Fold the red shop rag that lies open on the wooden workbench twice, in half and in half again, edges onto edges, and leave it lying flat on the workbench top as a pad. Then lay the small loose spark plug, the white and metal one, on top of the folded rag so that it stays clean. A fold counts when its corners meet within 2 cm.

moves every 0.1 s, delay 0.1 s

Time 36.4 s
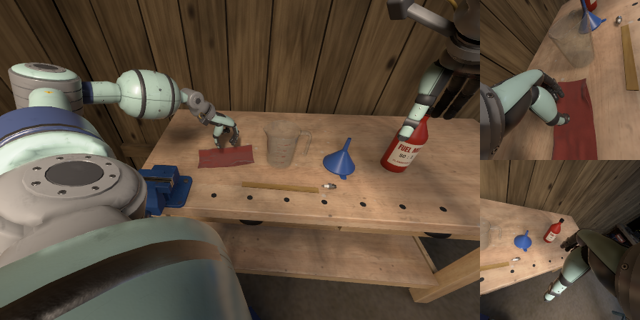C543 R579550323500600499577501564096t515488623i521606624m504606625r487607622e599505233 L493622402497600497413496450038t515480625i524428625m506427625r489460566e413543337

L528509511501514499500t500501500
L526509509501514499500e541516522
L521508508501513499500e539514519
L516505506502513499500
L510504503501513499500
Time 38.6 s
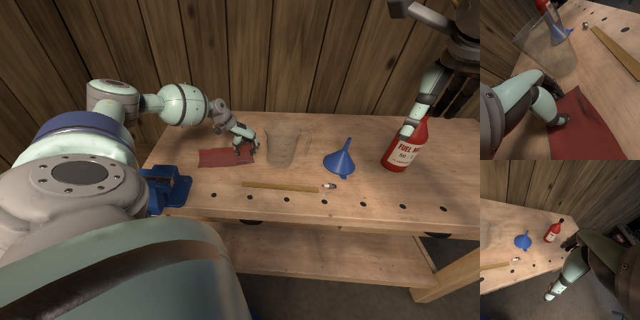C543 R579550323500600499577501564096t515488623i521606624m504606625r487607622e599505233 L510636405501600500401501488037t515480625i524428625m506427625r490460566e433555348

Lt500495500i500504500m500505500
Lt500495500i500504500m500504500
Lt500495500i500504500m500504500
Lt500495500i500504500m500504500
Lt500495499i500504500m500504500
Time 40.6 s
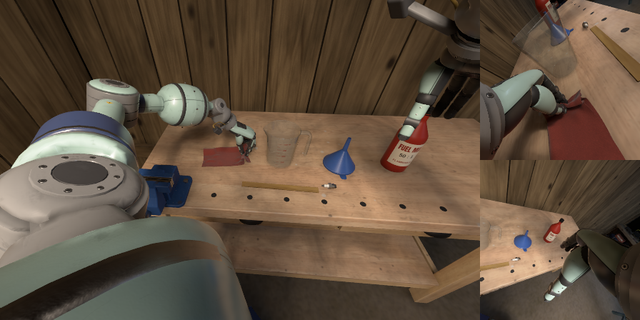C543 R579550323500600499577501564096t515488623i521606624m504606625r487607622e599505233 L510636405500600500401500488000t515462626i524449626m507447626r490460566e433555348

Lt502480493i498508497m499509496
Lr500500497
Lr500500497
hold
L498501499r500500497
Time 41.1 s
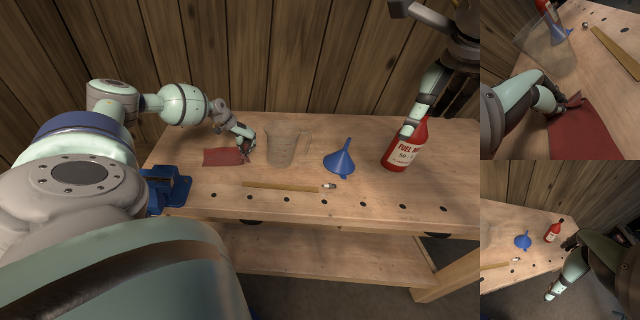C543 R579550323500600499577501564096t515488623i521606624m504606625r487607622e599505233 L510636405500600500401500488000t515461626i525449626m506448626r490460562e433555348

L494495498
L490487498r500499497
L484477498500501500500r500499497
L478472497
L471477495r500499498
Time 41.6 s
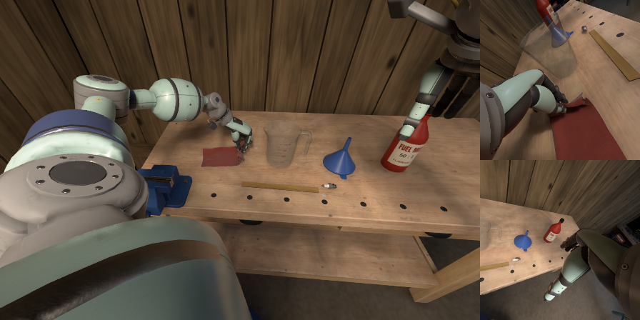C543 R579550323500600499577501564096t515488623i521606624m504606625r487607622e599505233 L505630404500600500401500489000t515461626i525449626m506448626r490459557e429552346

L467486495
L464498496r500498499
L464507496500501500500
L469514496
L477517496
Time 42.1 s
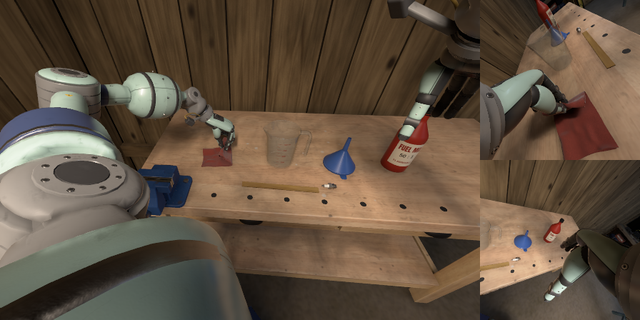C543 R579550323500600499577501564096t515488623i521606624m504606625r487607622e599505233 L489627403500600500401500489000t515461626i525449626m506448626r490457556e418547341

L486517497500501500500
L493513498
L498507499
hold
hold
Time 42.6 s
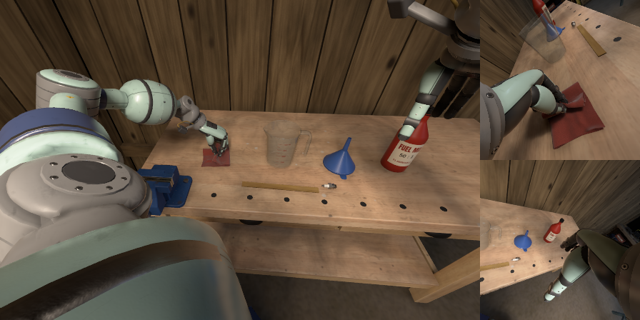C543 R579550323500600499577501564096t515488623i521606624m504606625r487607622e599505233 L484634402500600500400500490000t515461626i525449626m506448626r490457556e418548340

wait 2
Lm499508496
Lt501488496i498503498m500503497r500501502
Lt501501498i500491501m500494499r500503506
Lt501510499i500487500m500487500r500502506
Lt500512499i500485500m500487500r500503507
Lt500511500i499492499m500491500r500501506
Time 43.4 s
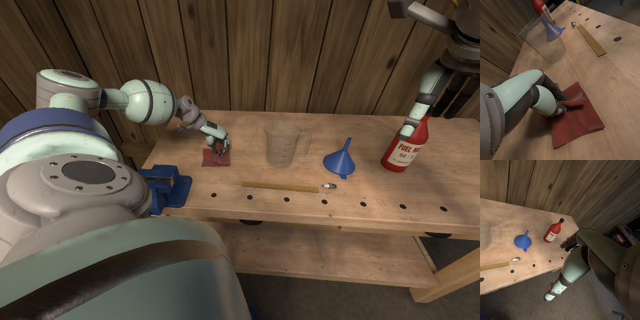C543 R579550323500600499577501564096t515488623i521606624m504606625r487607622e599505233 L484634402500600500400500490005t515462624i525442626m506442625r490459560e418548341

Lt500505500i499497499m500497500
Lt500501500
Li500501500m500501500
hold
L499498499
L499491499
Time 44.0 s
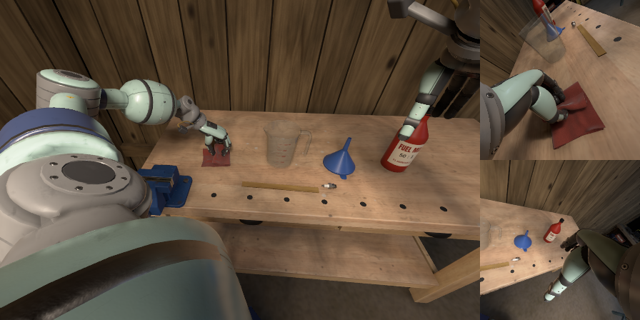C543 R579550323500600499577501564096t515488623i521606624m504606625r487607622e599505233 L484634402500600500400500490023t515472624i524435625m506434625r490460566e418548341

L501484498500500501500
L509483496500500503500
L517487494499500503500
L518492493499500504500
L515496494499500504500
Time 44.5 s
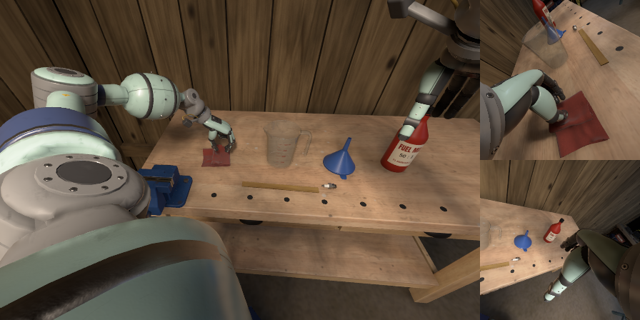C543 R579550323500600499577501564096t515488623i521606624m504606625r487607622e599505233 L488627401496600499401496490022t515472624i524435625m506434625r490460566e417546340

L508499497
hold
hold
hold
L498501499t500498500i500502500m500502500
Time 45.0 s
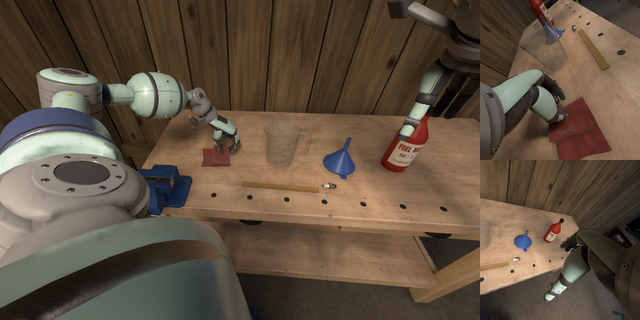C543 R579550323500600499577501564096t515488623i521606624m504606625r487607622e599505233 L491627400493600499401493490022t515472624i524435625m506434625r490460566e419547341

L499503499500499500500t500495500i500505500m500505500
L500506499t500495500i500505500
L500508499501499500500t500495500i500505500m500505500
L499511499t500495500i500505500m500505500
L499513499500499500500t500496500i500505500m500505500
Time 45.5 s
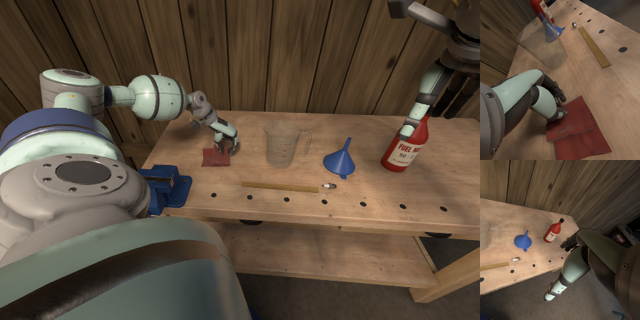C543 R579550323500600499577501564096t515488623i521606624m504606625r487607622e599505233 L491630400493600499401493489011t515466624i524441626m506440625r490460566e419548342

L500512500t500499500i500502500m500501500
L500510500500499500500t500494498i499504499m500503499r500500499
L499507499t500499500i500501500m500501500
L499505499t500496499i500503499m500503499
Lt501493498i499504499m500504499r500500497
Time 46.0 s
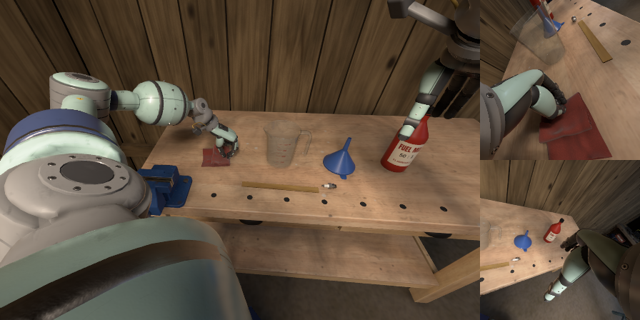C543 R579550323500600499577501564096t515488623i521606624m504606625r487607622e599505233 L492636400493600499401493487001t515461624i523446625m506445625r490460566e421550343

Lt500501500i500499500m500499500r500500501
Li500497501m500498501r500500501
L499500499i501496501
hold
Li501498500
Lt500498500i500499500
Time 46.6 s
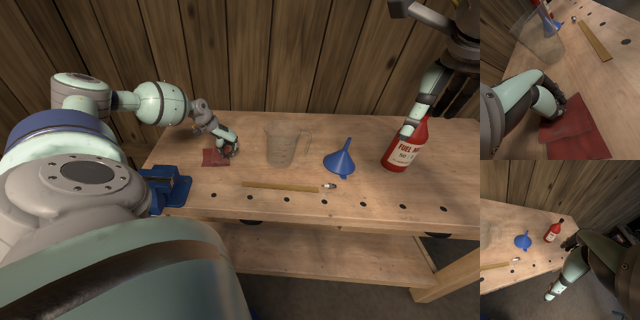C543 R579550323500600499577501564096t515488623i521606624m504606625r487607622e599505233 L492636401493600499401493487002t515462624i524446625m506445625r490460566e422550343

Lt500509502i501489502m500489502
L498500499t500530503i501470504m500474503
L497500498t500543501i501463503m500462502
L497501498t500536498i499461498m500459499
L498502498t500522497i499472494m500465496
L498503499t500508498i499489497m500472495
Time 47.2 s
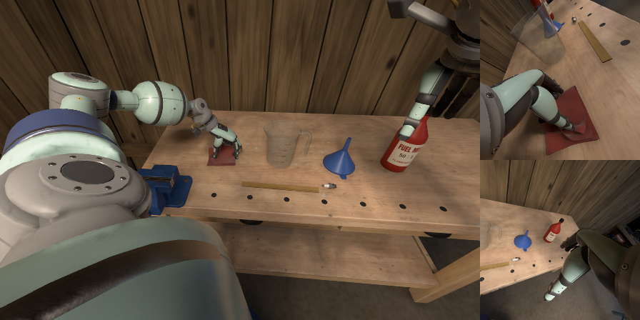C543 R579550323500600500577501564096t515488623i521606624m504606625r487607622e599505233 L491635401493600499401493487074t515500626i524408628m506414626r490460566e421550343

L497502499i500498499m500482496
L497501499
L496500498m500500501
Li501499499m500510503
L496501499i501498498m500512504
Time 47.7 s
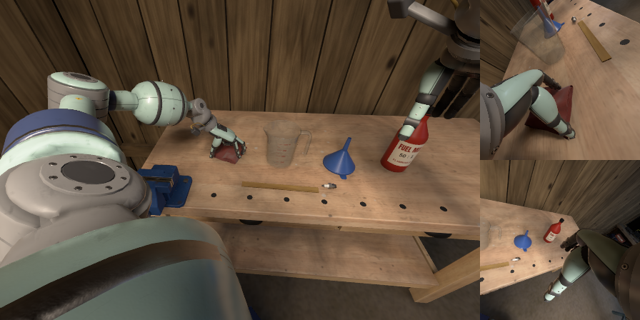C543 R579550323500600499577501564096t515488623i521606624m504606625r487607622e599505233 L491635400494600499401494487096t515508624i523400626m506386622r490460566e420549342

L496501499i501497497m500509502
Li501495496m500505501
L497500499i500495496m500504501
L496500499i500498500m500504501
Li499502502m500504501
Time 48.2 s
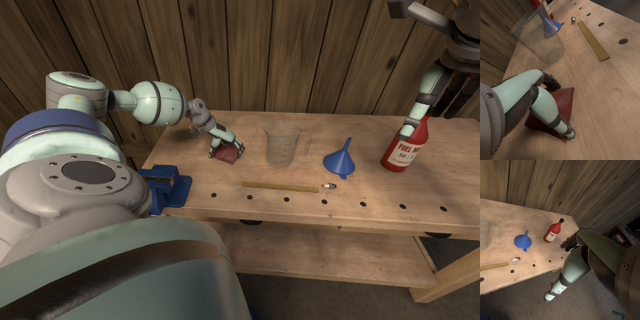C543 R579550323500600499577501564096t515488623i521606624m504606625r487607622e599505233 L490635400494600499401493487096t515508624i524397623m506396625r490460566e420549342

Lm500504501
L497500498
L496500498
L496501499
L497501499
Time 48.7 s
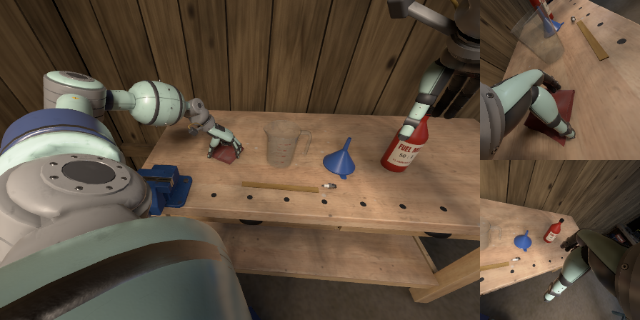C543 R579550323500600499577501564096t515488623i521606624m504606625r487607622e599505233 L489635400493600499401493487094t515508624i523399625m506400626r490460566e419549342

L497501499
L497501499
L497501499
L497501499m500501500
L497501499
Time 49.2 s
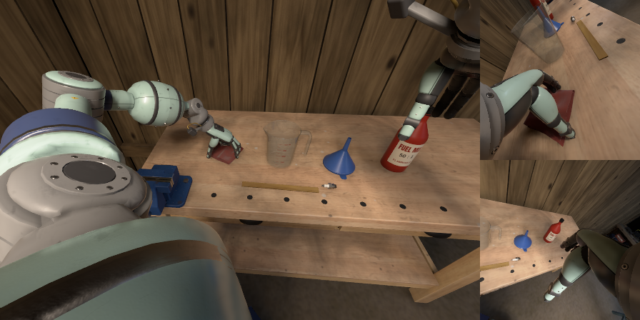C543 R579550323500600499577501564096t515488623i521606624m504606625r487607622e599505233 L488635400494600499401494487094t515508624i523399625m506399625r490460566e419549342

L496501499
hold
L497500499
L497500499
hold
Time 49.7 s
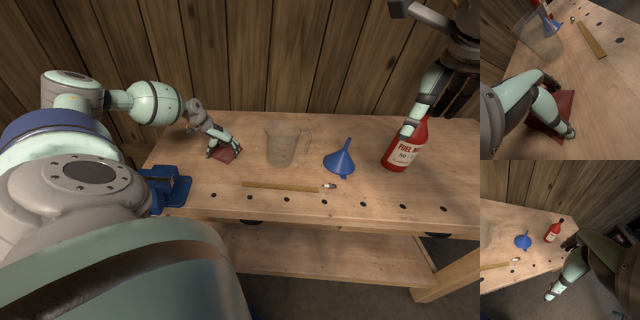C543 R579550323500600499577501564096t515488623i521606624m504606625r487607622e599505233 L487635400493600499401493487094t515508624i523399625m506399625r490460566e419548341

hold
hold
L499492499500497500500t500495500i500505500m500504500
L499484499500493500500t500492500i500509500m500507500
L498479502501488499500t500489500i500511500m500509500
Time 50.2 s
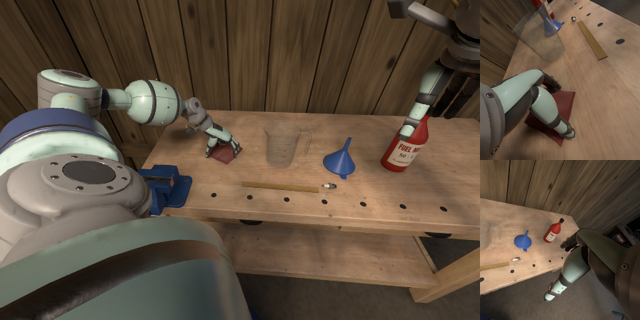C543 R579550323500600499577501564096t515488623i521606624m504606625r487607622e599505233 L487633400493600499401493485088t515505624i523402625m506401625r490460566e418548341

L497480505501483499500t500495500i500506500m500510500
L495484510501480498500t500494500i500505500m500505500
L495489515501480498500t500497500i500502500m499500500
L494494518501480499500t500493500i500504500m500501500r500500499
L494498519502480499500t500499500i500501500r500499500
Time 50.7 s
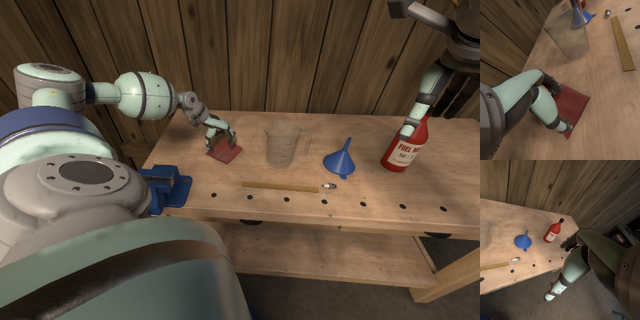C543 R579550323500600499577501564096t515488623i521606624m504606625r487607622e599505233 L485626405496600498411495454069t515495624i523412625m506410625r490460566e414544338

L494500519502480498500t500497500i500502500
L494502517501481498500t500501500i500499500m500502500r500500501
L494506515501480498500
L495512512502480499500
L496517507501482499500
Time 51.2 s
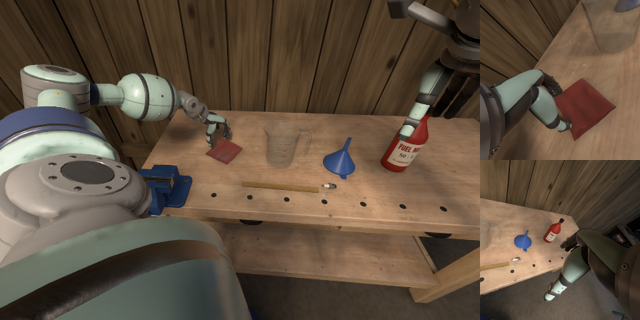C543 R579550323500600499577501564096t515488623i521606624m504606625r487607622e599505233 L483628415499600499434498425065t515493624i523413625m506413625r490460566e415545339

L498518502501485499500
L499516500501490499500
L499511499
L499497498
L500481497500499500500
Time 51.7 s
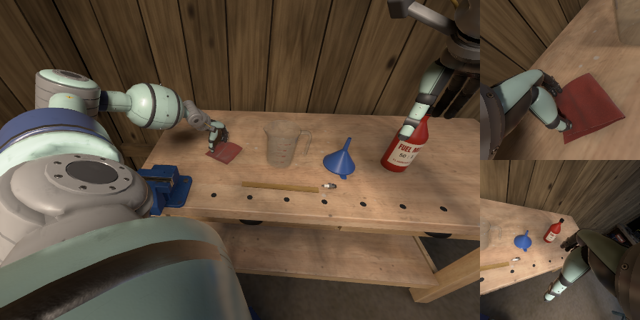C543 R579550323500600499577501564096t515488623i521606624m504606625r487607622e599505233 L482635416500600500449500414066t515493624i523413625m506413625r490460566e417548340

L504466493500494500500
L509459486500489500500
L517463475500486500500
L523474466500485500500
L526484465500484500500
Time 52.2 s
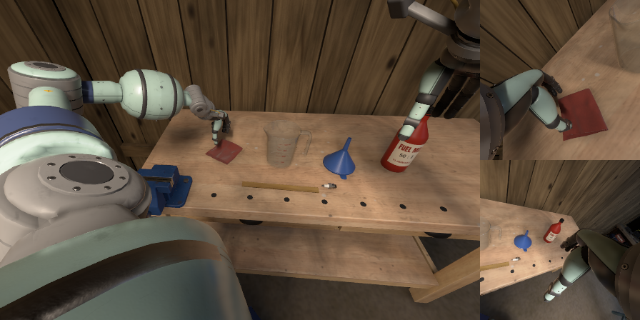C543 R579550323500600499577501564096t515488623i521606624m504606625r487607622e599505233 L488619409500600500463500407066t515493624i523413625m506413625r490460566e413543337

L523489469500484500500
L517493476500485500500
L512495482500486500500
L506497490500491500500
L502499495
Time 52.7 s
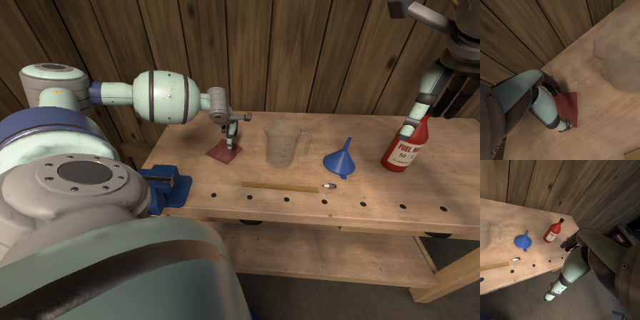C543 R579550323500600499577501564096t515488623i521606624m504606625r487607622e599505233 L497614396500600501489501401066t515493624i523413625m506413625r490460566e416544339

hold
hold
hold
L503502481499500500500t500498500i500503500m500502500
L508505463t500494500i500506500m500505500
L513506452t500491500i500509500m500508500
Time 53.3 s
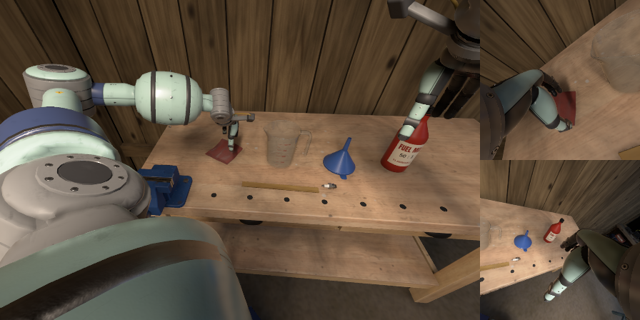C543 R579550323500600499577501564096t515488623i521606624m504606625r487607622e599505233 L499614393500600500490500400065t515493624i523413625m506413625r490460566e416545340

L517506449500499500500t500489500i500511500m500510500
L526506453500498500500t500496500i500505500m500505500
L536506461t500497500i500504500m500505500
L546504473500499500500t500497500i500502500m500503500
L552501483500498500500t500497500m500502500r500500499e562529523
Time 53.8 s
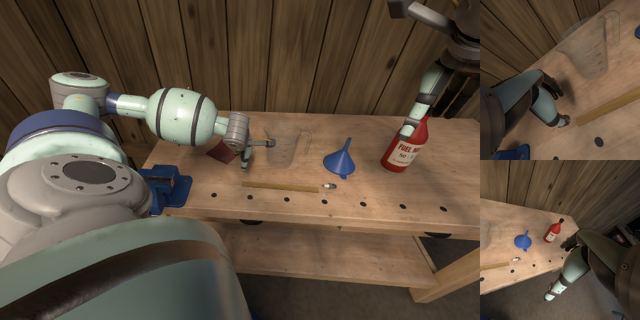C543 R579550323500600499577501564096t515488623i521606624m504606625r487607622e599505233 L511618370500600500492500400044t515483624i523424625m506423625r490460566e424551344

L555499490t499500500i501500500m500501500r500500499e567527519
L555499493500499500500t499500500r500500499e567523514
L555500493500499500500t500495499i500502500m500503499
L554501494500498500500t500499500i500501500m500501500r500500501
L554504495
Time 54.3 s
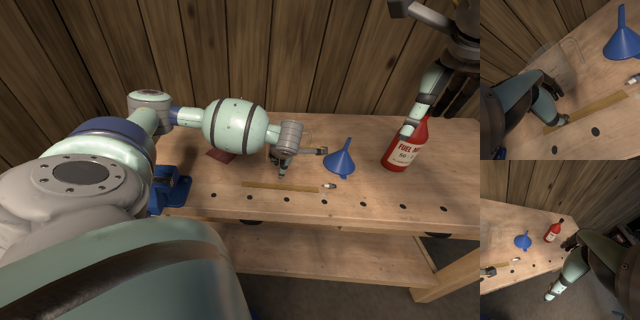C543 R579550323500600499577501564096t515488623i521606624m504606625r487607622e599505233 L539618364500600500495500400039t515480624i524426625m506426625r490460565e453563352

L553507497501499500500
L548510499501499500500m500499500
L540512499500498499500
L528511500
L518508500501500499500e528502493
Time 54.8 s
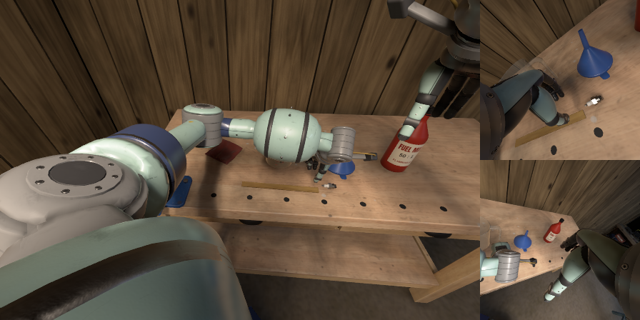C543 R579550323500600499577501564096t515488623i521606624m504606625r487607622e599505233 L566623363499600499498499400039t515480624i524427625m506426625r490460566e481570350

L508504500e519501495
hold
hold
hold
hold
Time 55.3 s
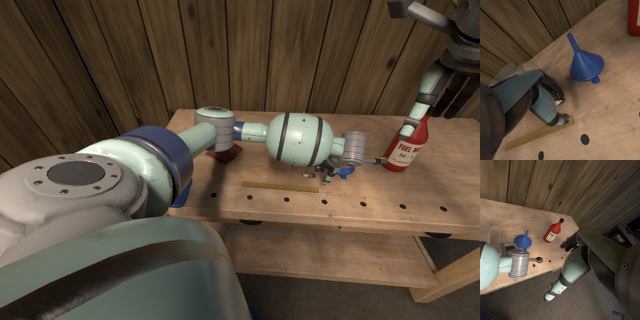C543 R579550323500600499577501564096t515488623i521606624m504606625r487607622e599505233 L571625363500600500498500400039t515480624i524427625m506426625r490460566e486570348

hold
hold
L496500503501501503500
L493500509502503505500
L490501514503504506500
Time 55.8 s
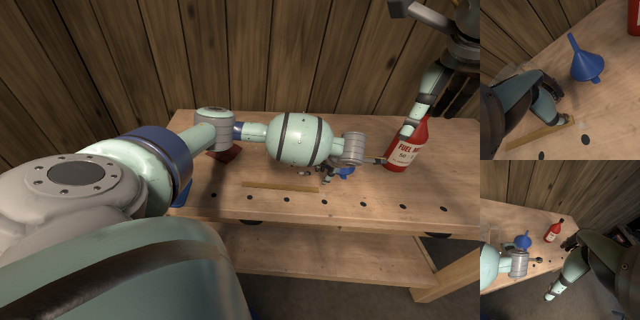C543 R579550323500600499577501564096t515488623i521606624m504606625r487607622e599505233 L571625364498600501498501400039t515480624i524427625m506426625r490460566e486570348

L487502518503505506500
L485503519503505507500
L485504519503504506500
L488510515503503505500
L491516511502503504500
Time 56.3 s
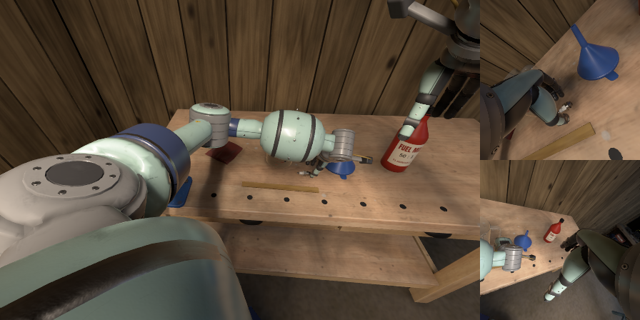C543 R579550323500600499577501564096t515488623i521606624m504606625r487607622e599505233 L565627373487599506489505401039t515480624i524427625m506426625r490460566e483569350

L495518505
L498516501501501501500e512506495
L499512499
L499507499
L498503498
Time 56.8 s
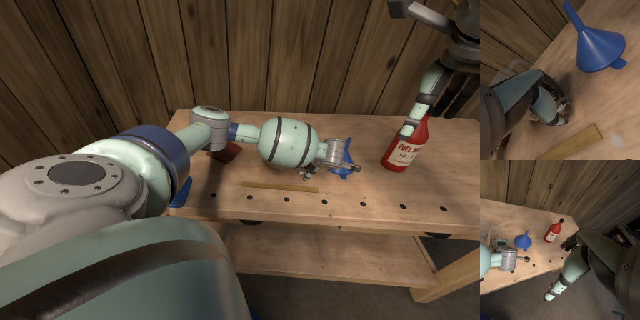C543 R579550323500600499577501564096t515488623i521606624m504606625r487607622e599505233 L562635377483598509486507401039t515480624i524427625m506426625r490460566e483571349

L498502498t501500500
hold
hold
Lt501497500i500503500m500503500
Lt501496500i500504500m500505500
L498501499i500504500
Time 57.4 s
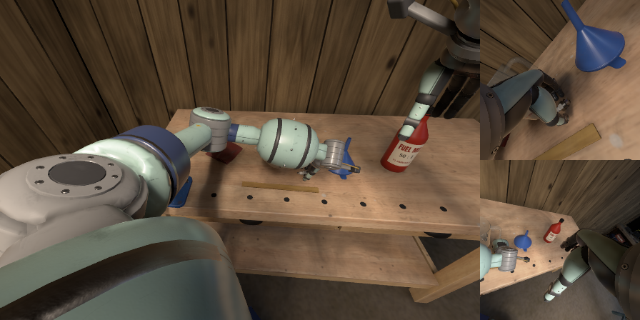C543 R579550323500600499577501564096t515488623i521606624m504606625r487607622e599505233 L563636377483598509486507401038t514479624i524427625m506427625r490460566e483571349

Lt501496500i500504500m500505500
Lt501496500i500504500m500505500
Lt501496500i500504500m500505500
Lt501495500i500504500m500505500
Lt501495500i500504500m500505500
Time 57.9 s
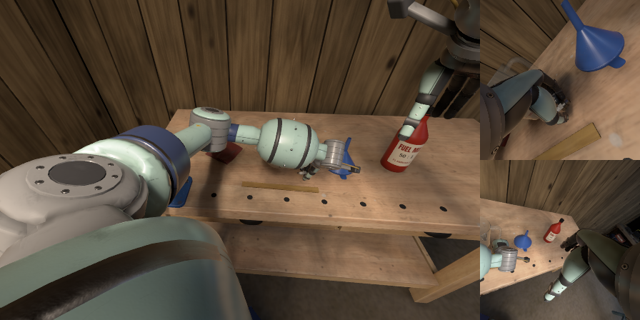C543 R579550323500600499577501564096t515488623i521606624m504606625r487607622e599505233 L563636377483598509486506401028t514477624i524434625m506435625r490460566e483571349

Lt501495500i500504500m500505500
Lt501494500i500504500m500505500
Lt501494500i500504500m500505500
Lt501496500i500505500m500505500
Lt501495498i499501499m500501499r500500499
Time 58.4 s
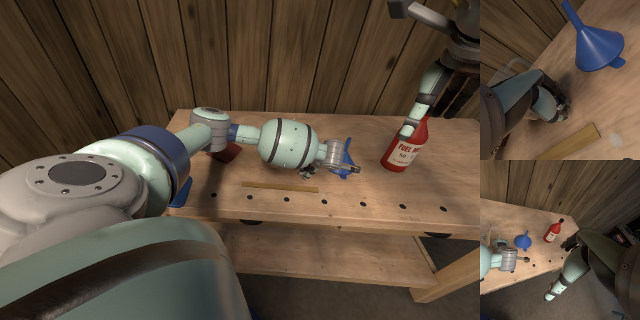C543 R579550323500600499577501564096t515488623i521606624m504606625r487607622e599505233 L563636377483598509486507401017t514473625i524439625m506442626r490460566e483571349

Lt502490497i499503498m500502498r500500498
Lt502485496i498505498m500503498r500500497
Li499506498m500504498r500500497
Li499507498m500504498r500500497
Li499508498m500505498r500500497
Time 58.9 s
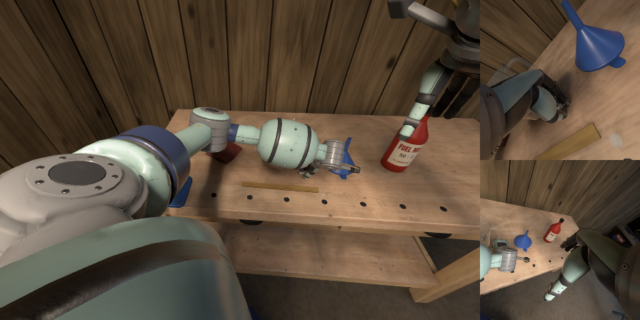C543 R579550323500600499577501564096t515488623i521606624m504606625r487607622e599505233 L562636377483598509486507401014t514470624i524439625m506443625r490460563e483571349

Lr500500497
hold
Lr500499497
hold
hold
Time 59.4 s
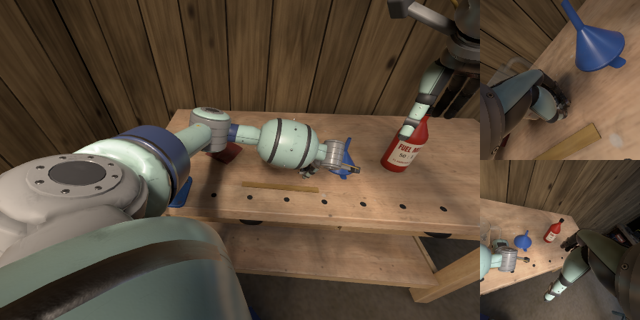C543 R579550323500600499577501564096t515488623i521606624m504606625r487607622e599505233 L562636377483598509486507401014t514470624i524439626m506444625r490459559e483571349

Lr500499498
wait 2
L498499499
L498497499
L499492500t502490498m500503499r500499499
L499487499t502492498i498506498m500502499
L499483499
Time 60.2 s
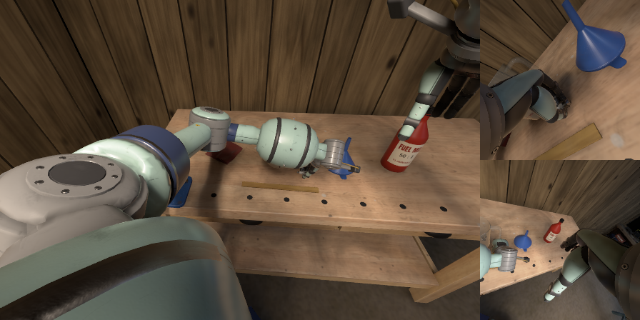C543 R579550323500600499577501564096t515488623i521606624m504606625r487607622e599505233 L562635377483598509486507401014t514470624i524439626m506443625r490458556e482571349

L499482498
L499486499t501491498
hold
L499498499
hold
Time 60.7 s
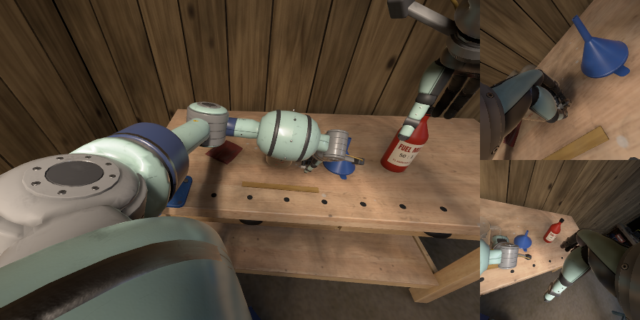C543 R579550323500600499577501564096t515488623i521606624m504606625r487607622e599505233 L562628377483598509486507401014t515471624i524439626m507444625r490457555e482568350

hold
L492493490
L484486480
L473481475e487494504
L464480474t501490497i499507497e480492505
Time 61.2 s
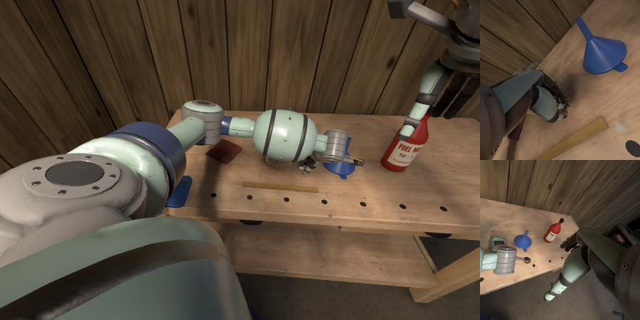C543 R579550323500600499577501564096t515488623i521606624m504606625r487607622e599505233 L558625372484598509486507401014t515471624i524439626m507443625r490457555e478568351

L456482480t501489497i499508497m499503499e472493504
L452486487t501488496e466492503
L448490496t501488497
L447494502m500504498
L448496509499502500500
